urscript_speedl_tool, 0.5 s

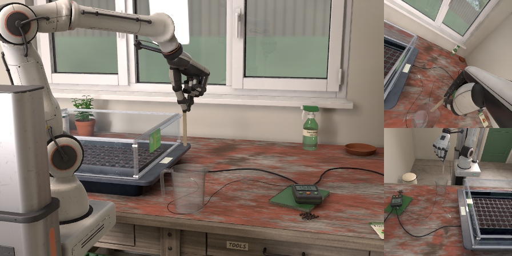R -25 270 1525, -1 100 0, 65 0 76, 0, tips 18 63 175, 23 81 177, 10 64 89, -15 61 79, -32 59 72. Camera 628, 0 22 98, 100 1 0

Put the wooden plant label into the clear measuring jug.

speedl(in_tool([-0.021, -0.009, 0.069, -0.01, -0.01, 0.02]), a=5)
rq_move(255)
set_thumb([0.002, -0.007, 0.002])
set_index([-0.002, 0.006, 0.003])
set_middle([0.002, -0.003, 0.009])
set_ring([0.000, -0.003, 0.007])
set_little([0.002, -0.002, 0.006])
